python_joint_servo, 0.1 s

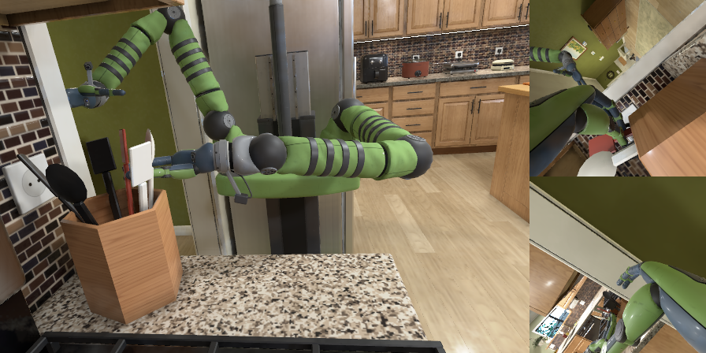R joints 31 -10 -18 126 87 65 -44, 471 -425 321, 51 86 -5, 86 -51 -2, 118, tips 15 -28 141, 23 110 144, 6 110 144. L joints 20 90 85 88 134 -16 32, 720 -221 200, 73 -67 13, 67 74 8, 10, tips 15 -29 147, 23 -53 143, 6 -54 143. Torso joints 439. Camera 1238 95 370, -93 -14 -34, -12 99 -9
right.servo_j([0.547, -0.177, -0.310, 2.207, 1.524, 1.141, -0.773])
right.gripper.move(0.118)
right.move_thumb(0.015, -0.028, 0.141)
right.move_index(0.023, 0.110, 0.144)
right.move_middle(0.006, 0.110, 0.144)
left.servo_j([0.357, 1.575, 1.478, 1.538, 2.332, -0.280, 0.560])
left.gripper.move(0.010)
left.move_thumb(0.015, -0.029, 0.147)
left.move_index(0.023, -0.053, 0.143)
left.move_middle(0.006, -0.054, 0.143)
torso.move(0.439)

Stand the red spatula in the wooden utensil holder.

left.servo_j([0.360, 1.583, 1.477, 1.538, 2.329, -0.280, 0.555])
left.gripper.move(0.000)
left.move_thumb(0.016, -0.043, 0.145)
left.move_index(0.022, -0.047, 0.140)
left.move_middle(0.006, -0.050, 0.142)
